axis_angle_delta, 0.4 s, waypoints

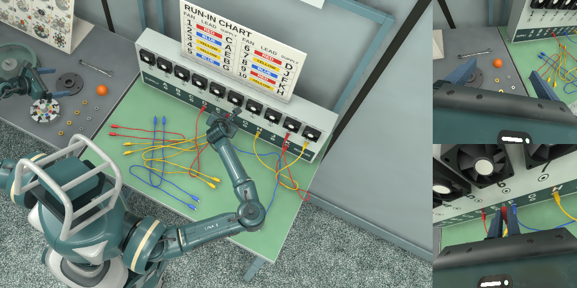R 614 -195 160, 70 15 -69, 1 -98 -20, 11. L 415 412 211, 75 -39 -53, -46 -89 0, 110. Base. Camera -130 -476 1593, 39 16 -90, 47 -88 4

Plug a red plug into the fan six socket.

right position: 1.9 -0.9 -0.6; rotation: -0.41 -0.61 -0.67 0.3; gripper: 0.0
left position: 0.0 0.0 0.0
base: 0.0 0.0 0.0
